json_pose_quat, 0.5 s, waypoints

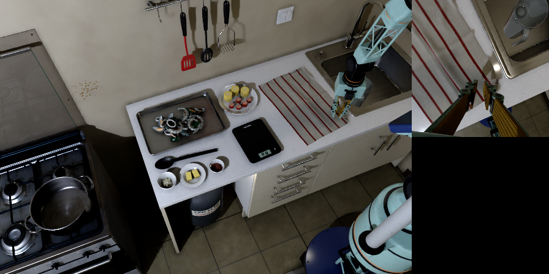R 603 -86 102, -1 0 -100, -55 -83 0, 20. Base. Camera -175 873 1537, 52 -17 -84, -36 -93 -3
{"arm": {"position": [0.603, -0.086, 0.102], "rotation": [0.001, 0.958, -0.288, -0.004], "gripper": 0.020}, "base": [0.000, 0.000, 0.000]}

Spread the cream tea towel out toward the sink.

{"arm": {"position": [0.578, -0.124, 0.082], "rotation": [0.001, 0.956, -0.292, 0.001]}}
